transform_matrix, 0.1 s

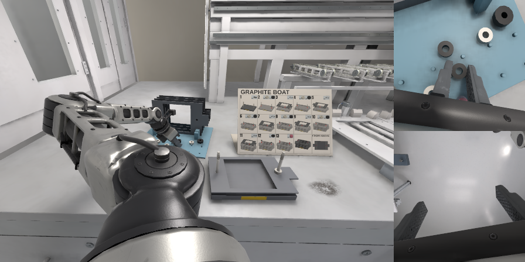R 160 -554 1023, 0 0 -100, 0 100 0, 110. L 116 738 850, 45 26 -85, 50 -86 0, 23. Base. Head 77 28. Camera 61 89 1259, 20 86 -47, 97 -23 0
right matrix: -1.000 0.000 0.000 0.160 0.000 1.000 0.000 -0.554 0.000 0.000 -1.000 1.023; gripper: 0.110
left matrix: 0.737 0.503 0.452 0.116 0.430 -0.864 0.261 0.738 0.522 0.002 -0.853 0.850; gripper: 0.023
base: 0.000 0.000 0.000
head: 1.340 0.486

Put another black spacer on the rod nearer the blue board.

left matrix: 0.739 0.499 0.453 0.116 0.427 -0.866 0.259 0.738 0.522 0.002 -0.853 0.868; gripper: 0.000
head: 1.338 0.486
